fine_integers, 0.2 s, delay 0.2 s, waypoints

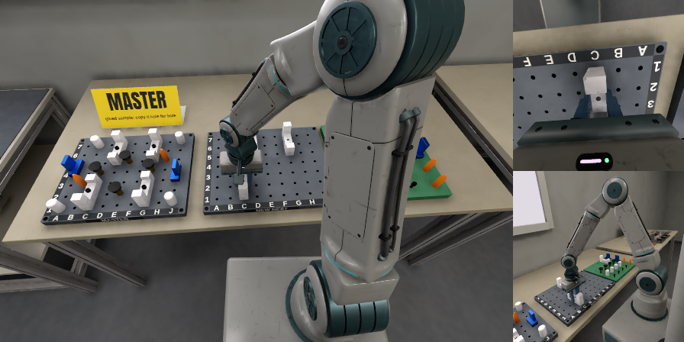R 386 184 42, 0 0 -100, -6 100 0, 26. Base. Head -1 54. Camera -4 149 644, 58 -1 -81, -1 -100 0
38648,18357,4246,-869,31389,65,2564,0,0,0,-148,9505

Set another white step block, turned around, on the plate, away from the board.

38649,18366,3743,-879,31378,70,0,-7,0,-5,-167,9491
